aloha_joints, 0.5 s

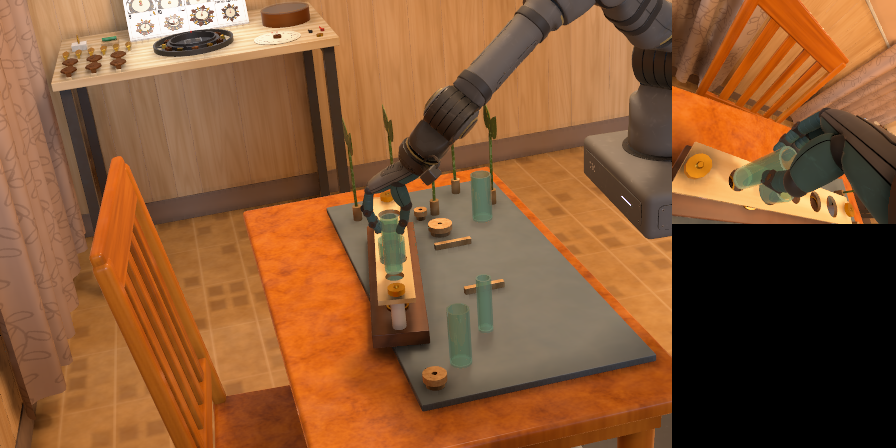R joints -34 40 -12 85 142 -40 -97, 579 157 188, 1 -2 -100, 87 -50 2, 22, tips 13 22 104, 17 55 105, 3 57 105. Torso joints 573. Base. Camera 752 1483 845, -6 -90 -43, -99 12 -11
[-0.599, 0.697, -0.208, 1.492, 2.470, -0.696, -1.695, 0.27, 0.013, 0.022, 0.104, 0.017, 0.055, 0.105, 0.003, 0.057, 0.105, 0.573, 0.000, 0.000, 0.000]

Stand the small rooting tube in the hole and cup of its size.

[-0.605, 0.707, -0.211, 1.497, 2.462, -0.685, -1.678, 0.09, 0.014, 0.030, 0.102, 0.017, 0.049, 0.104, 0.003, 0.053, 0.104, 0.573, 0.000, 0.000, 0.000]
